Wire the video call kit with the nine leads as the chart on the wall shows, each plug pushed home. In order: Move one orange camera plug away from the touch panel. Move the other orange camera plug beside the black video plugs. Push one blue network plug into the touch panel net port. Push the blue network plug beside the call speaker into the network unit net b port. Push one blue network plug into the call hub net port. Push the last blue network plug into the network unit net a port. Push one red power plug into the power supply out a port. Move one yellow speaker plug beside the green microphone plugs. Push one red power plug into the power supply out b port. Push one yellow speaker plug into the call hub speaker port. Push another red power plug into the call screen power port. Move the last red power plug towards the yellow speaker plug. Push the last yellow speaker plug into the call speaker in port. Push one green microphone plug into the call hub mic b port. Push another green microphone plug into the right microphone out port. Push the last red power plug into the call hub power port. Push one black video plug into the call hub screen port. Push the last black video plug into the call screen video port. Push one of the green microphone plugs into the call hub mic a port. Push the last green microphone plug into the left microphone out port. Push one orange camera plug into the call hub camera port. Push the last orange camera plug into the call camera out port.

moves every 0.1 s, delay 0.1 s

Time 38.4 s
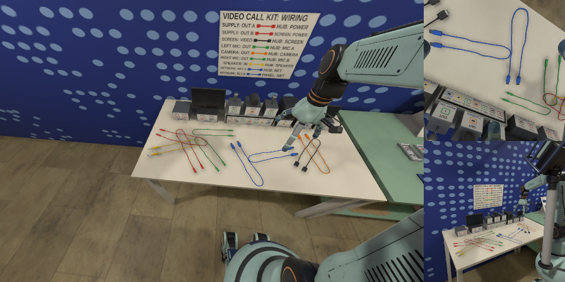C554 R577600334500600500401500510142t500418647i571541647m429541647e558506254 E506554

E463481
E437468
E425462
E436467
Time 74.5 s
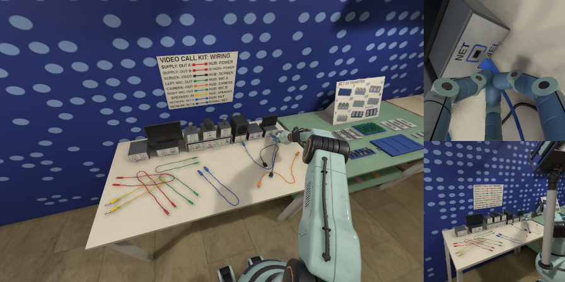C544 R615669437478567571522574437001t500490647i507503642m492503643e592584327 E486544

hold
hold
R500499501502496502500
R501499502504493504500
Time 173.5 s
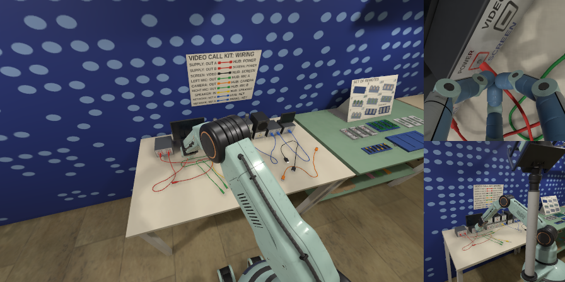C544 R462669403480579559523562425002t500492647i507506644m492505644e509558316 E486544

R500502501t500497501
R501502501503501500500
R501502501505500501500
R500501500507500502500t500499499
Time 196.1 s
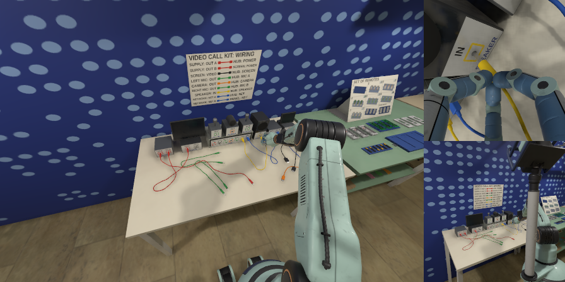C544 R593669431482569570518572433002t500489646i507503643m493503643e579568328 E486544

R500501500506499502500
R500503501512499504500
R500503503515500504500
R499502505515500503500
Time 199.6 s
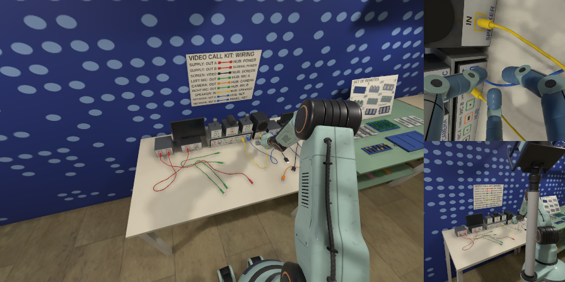C544 R580658417496571570480568430020t500482647i516509647m484509647e566547320 E486544

R456499489484517490500
R452501488487520489500
R452501490492526490500
R453500493497529491500
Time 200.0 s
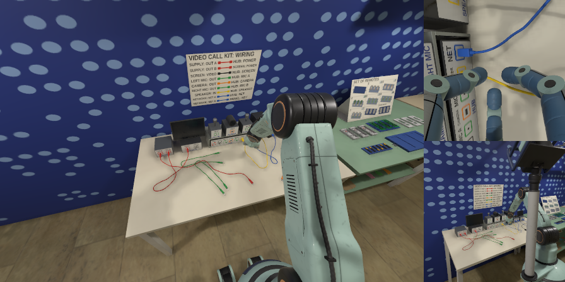C544 R562658411520584551464555425020t500482647i516509647m484509647e549543318 E486544

R450499495502530490500
R450498498506527490500
R452499501509523491500
R460499502509518493500
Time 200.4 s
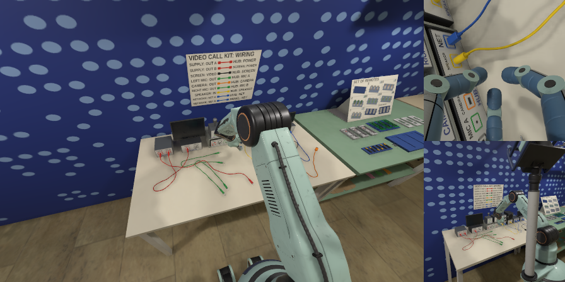C544 R542657408550578537443562446020t500482647i515509647m484509647e530552321 E486544

R467499503508512496500
R478500502506507498500
R490500501
R498500500501500499500
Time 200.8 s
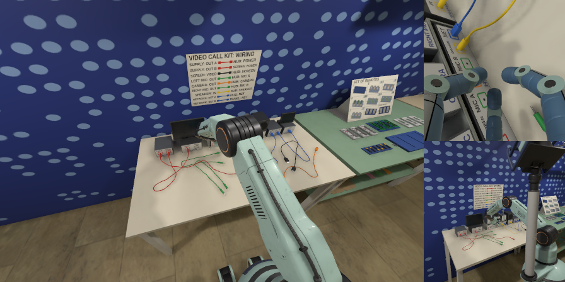C544 R528657409562570534439571466020t500482647i515509647m484509647e519562323 E486544

hold
hold
B500502500
B500507500
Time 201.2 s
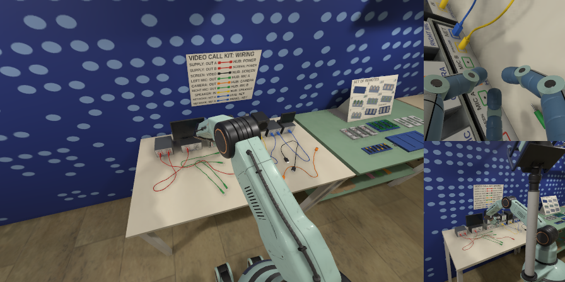C544 R527657409563569535439572466020t500482647i515509647m484509647e518563323 E486544

B500515500
B500522500
B500527500
B500530500
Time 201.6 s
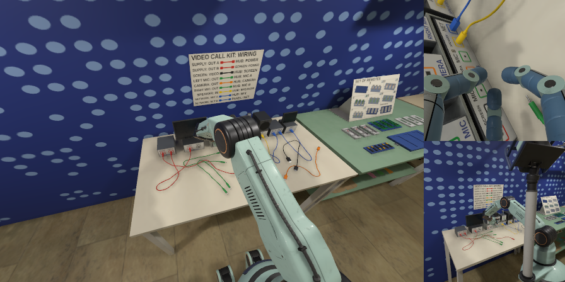C544 R527657409563569535439572466020t500482647i515509647m484509647e518563323 E486544

B500532500
B500532500
B500530500
B500526500
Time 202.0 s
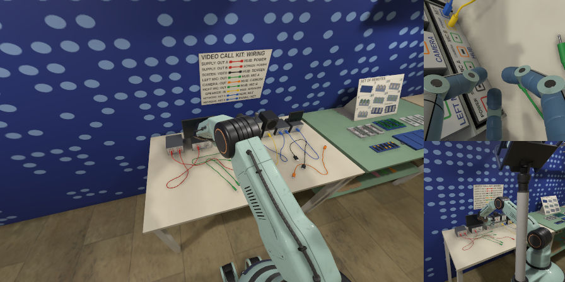C544 R528657409563569535439572466020t500482647i515509647m484509647e518563323 E486544

B500521500
B500515500
B500507500
hold
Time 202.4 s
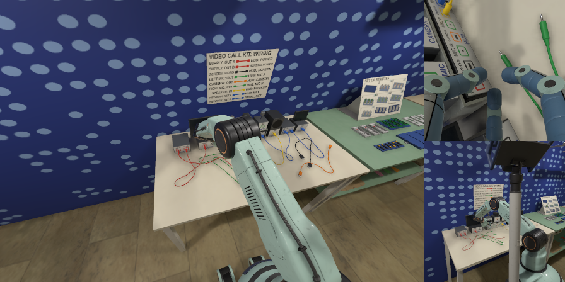C544 R528656409563569535440572466020t500482647i515509647m484509647e519563323 E486544

hold
hold
hold
R499501501
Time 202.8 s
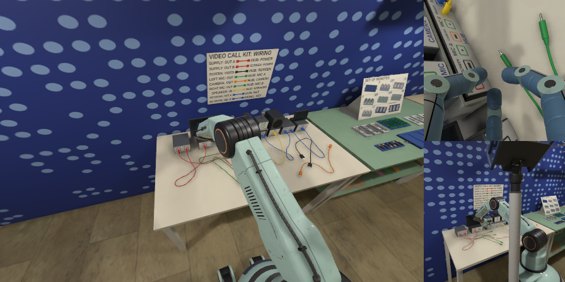C544 R527657409563569535439572466020t500482647i515509647m484509647e518563323 E486544

R498508505
R496514509
R495517511
R495515510
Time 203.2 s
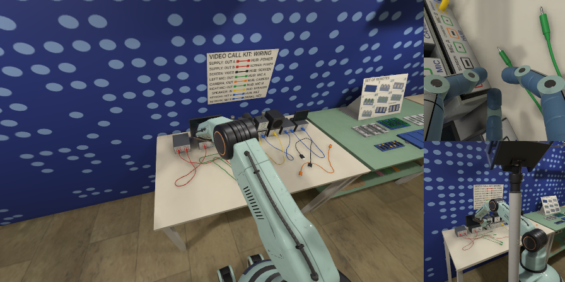C544 R527660411563569535439572466020t500482647i515509647m484509647e517567324 E486544

R497509506
hold
hold
hold
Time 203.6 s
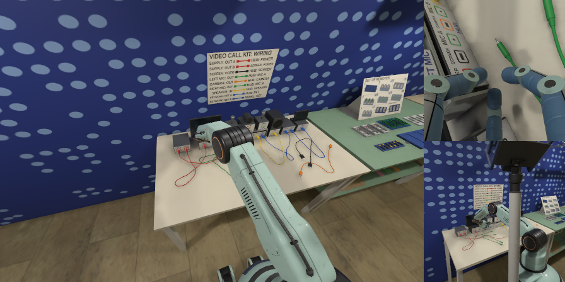C544 R525664414563569535439572466020t500482647i515509647m484509647e516573326 E486544

R511506501
R522512503
R523515503
R517517502
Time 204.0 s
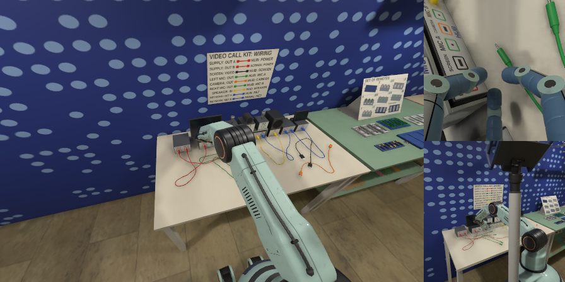C544 R530666414563569535439572466020t500482647i515509647m484509647e519573327 E486544

R509518501
R503517501
R501514500
R500510500
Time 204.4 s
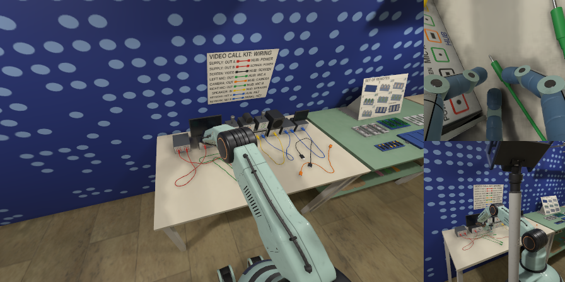C544 R535674415563569535439572466020t500482647i515509647m484509647e520578329 E486544

hold
R500504500
Rm500503501
Ri500504501m500504501
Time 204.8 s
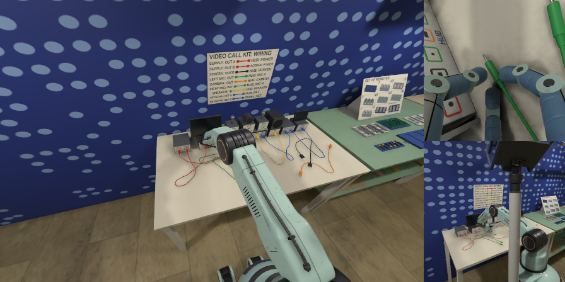C544 R534676415563569535439572466018t500482647i515506646m485506646e520579329 E486544

Rt500508500i491498500m509498500
Ri485494492m515494492
hold
Ri493498496m507499496
Rt500502499m506502498
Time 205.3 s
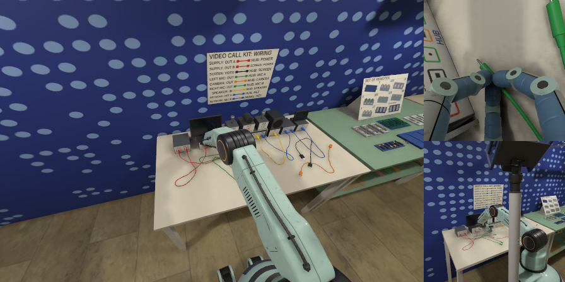C544 R535677415563569535439572466002t500489647i508502643m492502643e520580329 E486544

Rt500503499m505502499
Rt500504498i495500498m505501498
hold
hold
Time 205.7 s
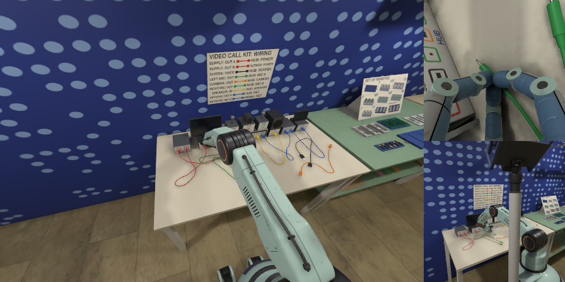C544 R535677415563569535439572466001t500491647i508503643m492503643e520580329 E486544

hold
R500495500
R500488500
R500478500t500499501
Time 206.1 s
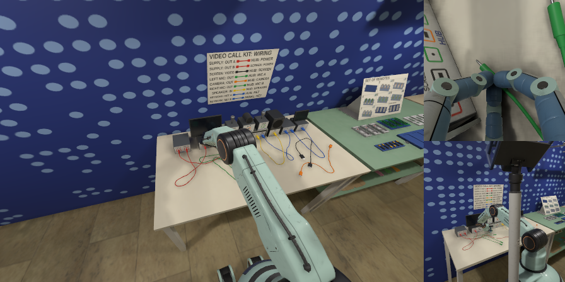C544 R535675415563569535439572466001t500491646i508503644m492504643e520579329 E486544

R501473500
R501482499
R500493500i494498497m507498497
Rt500500499i492497495m509497495
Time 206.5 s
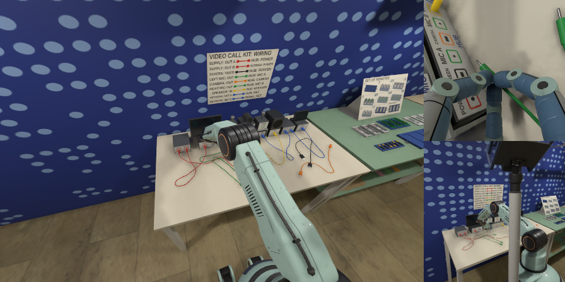C544 R535667415563569535439572466002t500490647i508503644m493504643e521572328 E486544

Ri491497495
R501499500500499500500
R508491498498496501500
R517482496495491501500
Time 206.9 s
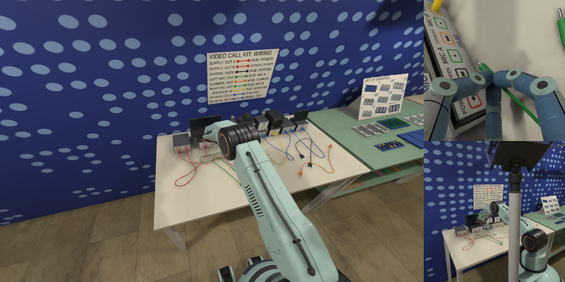C544 R535666415562570536440572465002t500489646i508502643m493503643e521572327 E486544

R527480494492483502500
R534482493490476503500
R537485493490472503500
R535490494492471503500
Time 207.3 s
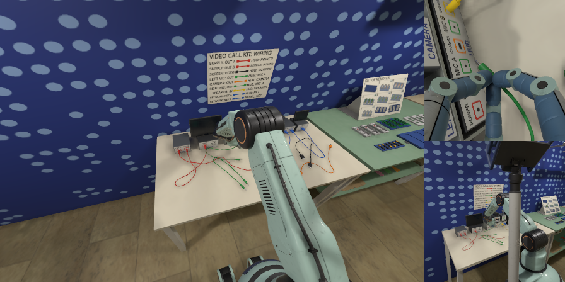C544 R547658413549576543452564441001t500489646i508502643m493503643e531555323 E486544

R535494497494470503500
R535497499497471503500
R537500501500474505500
R537505503503477508500
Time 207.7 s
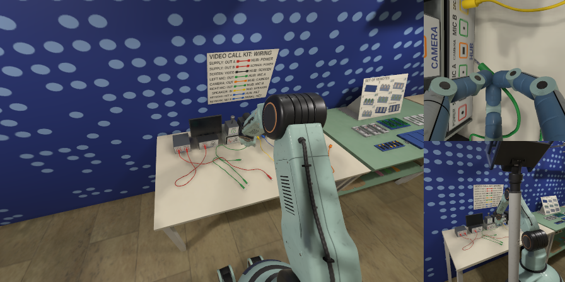C544 R562656412524581554480558421001t500489646i508502643m493503643e546543318 E486544

R536512509504478508500
R531518514504478506500
R521521521506477503500
R512522527507477500500
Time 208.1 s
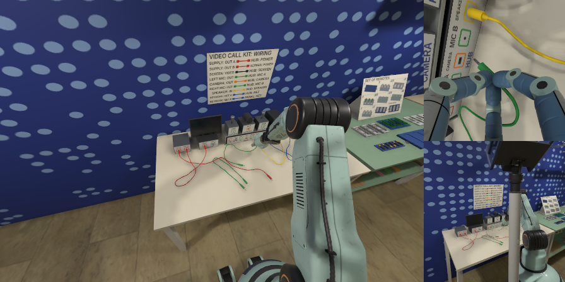C544 R575662416496579561502561421001t500489646i508502643m493503643e562547320 E486544

R505519529505485499500
R499513526
R497507516
R499502506501500500500
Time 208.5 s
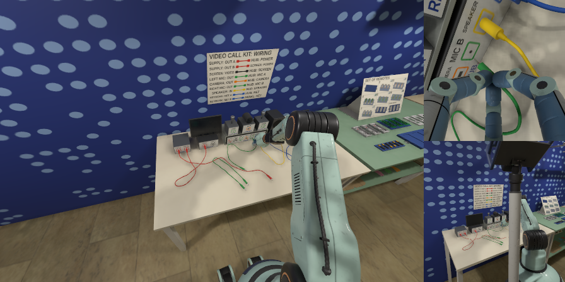C544 R576669427485576564516565426001t500489646i508502643m493503643e568560327 E486544

hold
hold
hold
hold
R499500504498499500500
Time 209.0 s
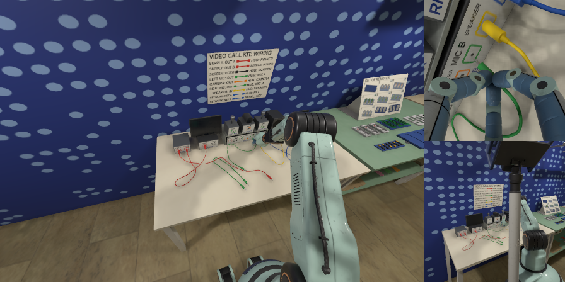C544 R576669428485575564517566427001t500489646i508502643m493503643e569561328 E486544

R500500507495498499500
R500501506496498498500
R500500505498499499500
R499500505
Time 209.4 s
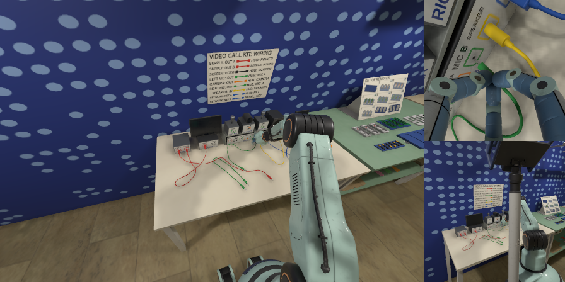C544 R576669430485578560519562424001t500489646i508502643m493503643e568564328 E486544

R498500507
Rt500501500
Rt500501501
Rt500502501
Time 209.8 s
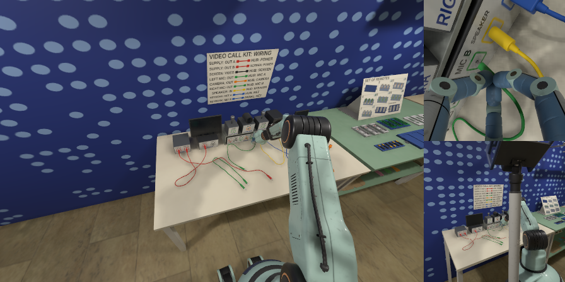C544 R576669432485579560519561423001t500490646i507503643m493503643e568565329 E486544

hold
Rt500492499i509506503m491505503
Rt500489499i510507504m489506504
R500501500t500489499i512508504m488507504
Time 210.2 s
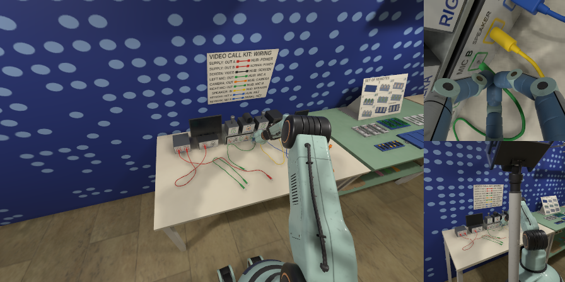C544 R576669432485579560519562424002t500490647i508504644m492504643e568565329 E486544

R500500499503500501500t500496500i505503502m495503502
R500500499506500502500t500501501i500500499m500501500
R500501499508500502500i498499499m502499499
R501501498509500502500
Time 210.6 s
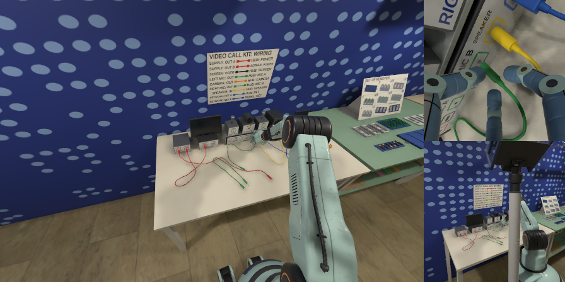C544 R575669432484576563518565426024t500481646i517510647m483510647e569565329 E486544

R501501498511500503500m501499500
R500502499514499504500
R500503499516500504500
R501502499516500503500
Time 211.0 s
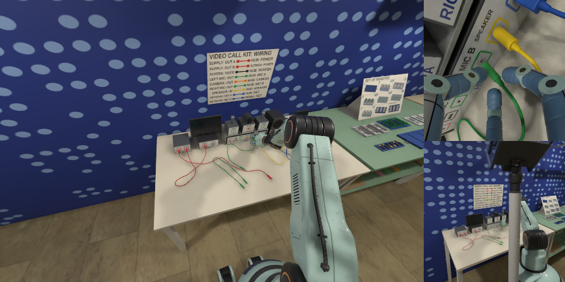C544 R575670432480564574515577438020t500482647i516509646m484509647e570566329 E486544

R501502499516500503500
R501502499516500504500
R501502499510500503500
hold
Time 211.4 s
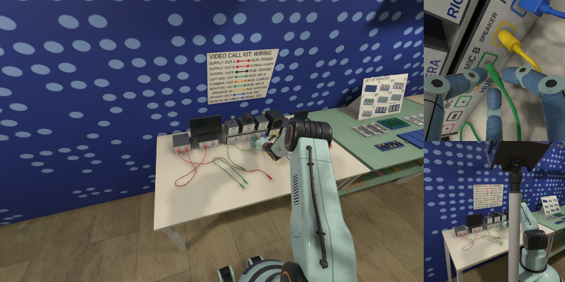C544 R576670431478543587511590458020t500482647i516509646m484509647e573571330 E486544

hold
Rt500504499i493496500m507496500
R500500501i485491492m515492492
Rm515492492
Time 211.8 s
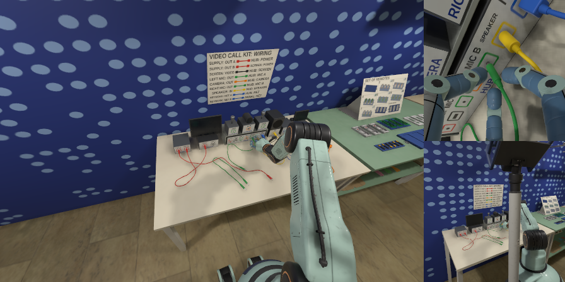C544 R576670431477541589510591461018t500483647i515509647m485509647e573572331 E486544

R500500500i486492491m514492491
Ri485494490m515494490
Ri484497490m516496490
Rm515498491
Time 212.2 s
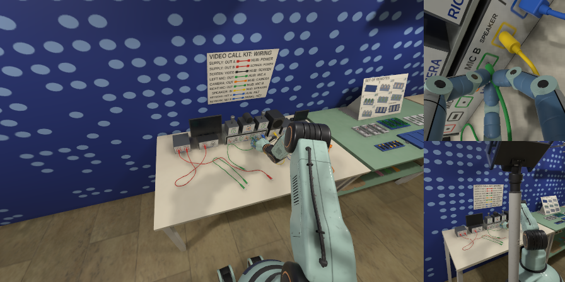C544 R576670432477541589510591461005t500486646i509501643m491501643e573572331 E486544

hold
Ri485499492
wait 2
R499501503
R498503507
R497502511
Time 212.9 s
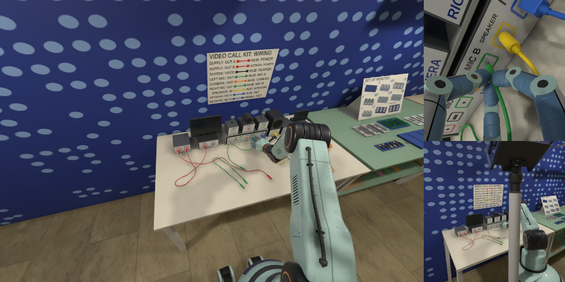C544 R576670432477541588510591461004t500486646i508501642m491500643e573573331 E486544

R496500513
R496498514
R496498513
R495500513
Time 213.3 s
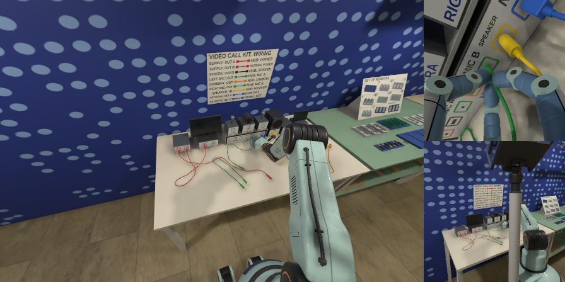C544 R575671435477541588510591460005t500486646i508502641m491501642e573574332 E486544

R495502512
R496502512
R497502512
R498501507
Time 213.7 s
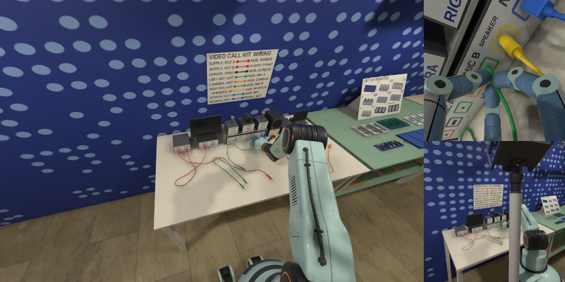C544 R575671435477541588510591460005t500486646i509502641m492502641e572575333 E486544

R498500501
R499500499
R500500498
hold
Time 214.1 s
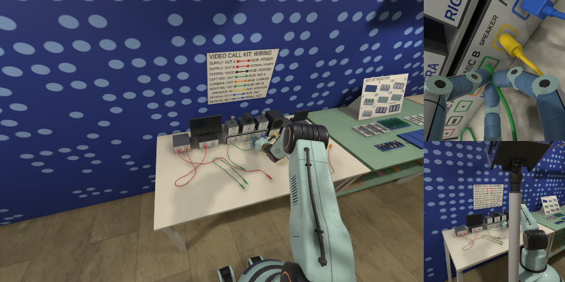C544 R575671433477541588510591460005t500486646i509501642m492501642e573574331 E486544

hold
Rt500496501i507508505m492509505
R500500499i509510505m490511505
R500500497i510511505m489511505
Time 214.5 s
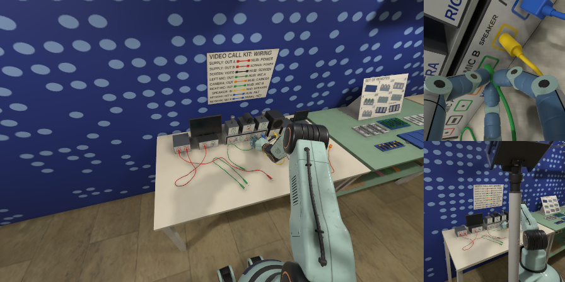C544 R576671433477540589510591461009t500484647i511504644m490504644e573574331 E486544

R501497495i507508503m495504502
R503489488498501501500i505505502m500499500
R503482480495504502500i502503501
R497481477488510507500i499499500
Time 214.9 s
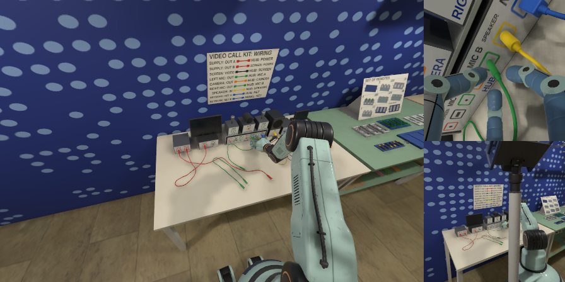C544 R576668429478542588508591459025t500482647i519513648m483510647e573570330 E486544

R491486477481516513500i497496499
R486492479478520515500i496496499
R484497481478522514500i497497499
R483499483480524513500i498498499
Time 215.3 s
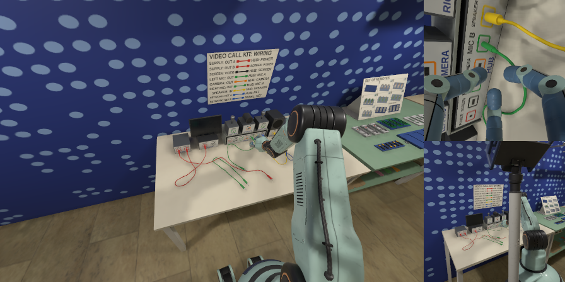C544 R573663419489562578480575437021t500482647i517510648m484509647e567554324 E486544

R483499485481525511500
R482500485480523506500
R482499484480521500500
R483499484482523500500
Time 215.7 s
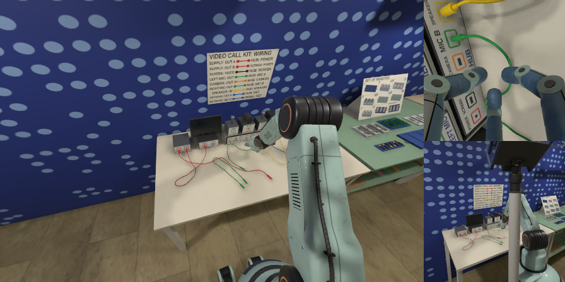C544 R566663412505581558448552432020t500482647i516509647m484509647e557546320 E486544

R483500485485527502500
R485500487488530502500
R486500488490532501500
R486500489492533500500
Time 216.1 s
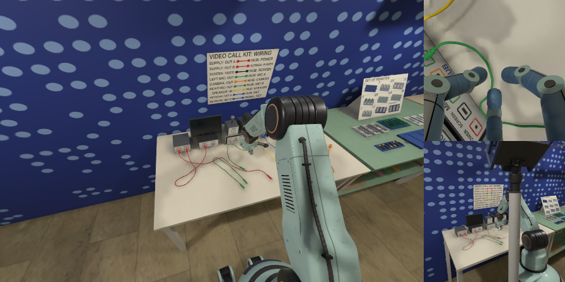C544 R560663404522591535422538450020t500482647i516509647m484509647e548545320 E486544

R486501489493533498500
R486502488493533497500
R486501488494533496500
R485501487495533494500
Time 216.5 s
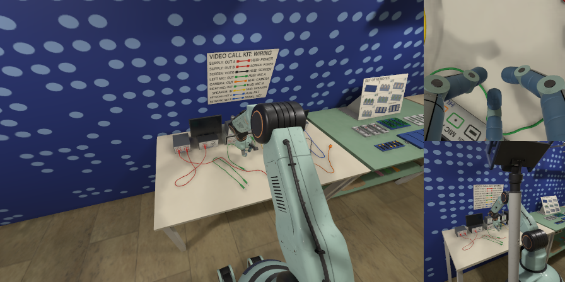C544 R554664398536593511408537490020t500482647i516509647m484509647e541551323 E486544

R485501487496532493500
R484502485496532491500
R483502484496531490500
R482502483493528488500
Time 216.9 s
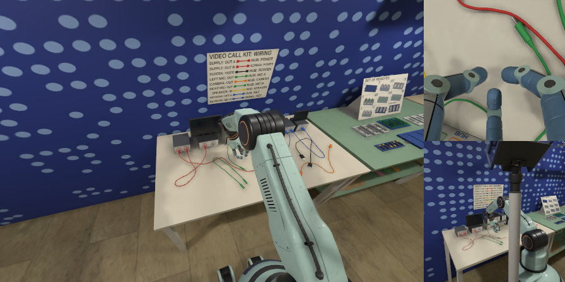C544 R548664391546588485418548532020t500482647i516509647m484509647e535562328 E486544

R482502483490524487500
R490502489492514491500
R497501495
hold
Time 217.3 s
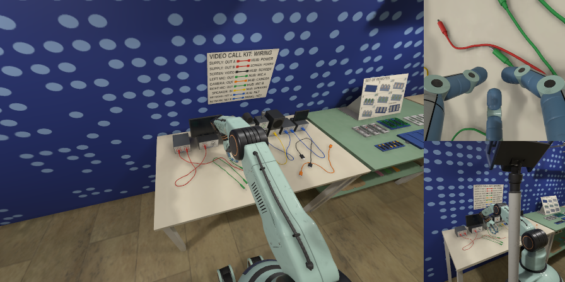C544 R542664385551578463438563547020t500482647i516509647m484509647e530578332 E486544

hold
hold
hold
R500501501
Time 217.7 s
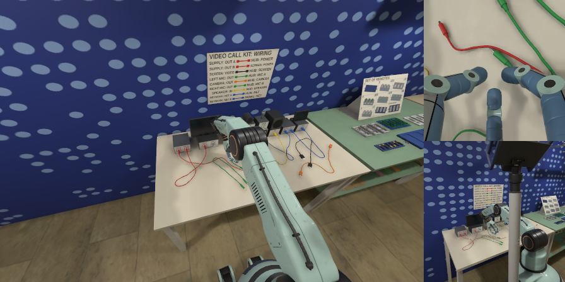C544 R542664385551578462438563547020t500482647i516509647m484509647e530578332 E486544

R501501502
hold
R500500500
hold
hold
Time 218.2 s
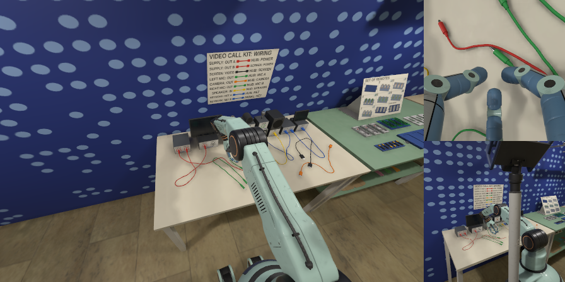C544 R542664385551578462438563546020t500482647i516509647m484509647e530579332 E486544

R504507493t500504498i496498498m504498498
R508514487t500512495i486492493m514492493
R508516489t500504498i495497498m505497498
R505517493t500510495i487492492m513492492
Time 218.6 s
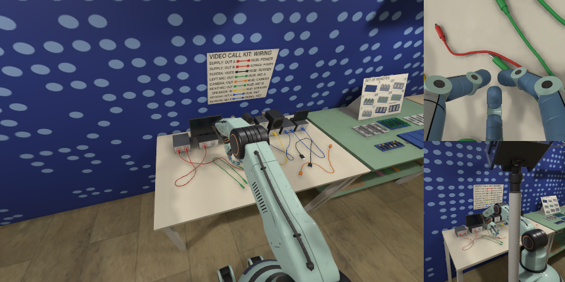C544 R544668382551578462438563546004t500489644i508505643m491505643e530577332 E486544

R502517496t500499501i501501501m499501501
R500515499t500507497i491495495m509495495
R500512500t500498502i501501502m499501502
R500508500t500505497i492496496m508496496
